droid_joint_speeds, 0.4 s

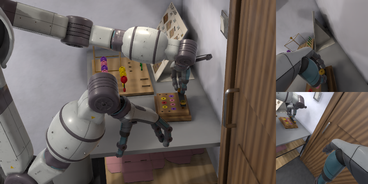R joints 16 1 38 141 21 -114 -24, 419 -408 257, 0 0 -100, 100 0 0, 119, tips 21 -13 152, 30 130 154, 6 130 155. L joints 72 7 -68 45 26 -98 118, 855 119 81, 1 -2 -100, -13 -99 2, 23, tips 21 -36 152, 34 -80 154, 9 -80 154. Torso joints 554. Base. Camera -42 -1424 1068, 36 80 -49, 90 -42 -3

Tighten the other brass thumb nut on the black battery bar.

[0.00, 0.00, 0.01, -0.01, 0.01, 0.00, 0.00, 0.00, 0.000, 0.000, 0.000, 0.000, 0.000, 0.000, 0.000, 0.000, 0.000, 0.01, 0.00, -0.01, 0.00, 0.01, 0.00, 0.01, 0.81, 0.000, -0.002, 0.003, 0.002, 0.003, 0.004, -0.001, 0.003, 0.003, 0.000, 0.000, 0.000, 0.000]
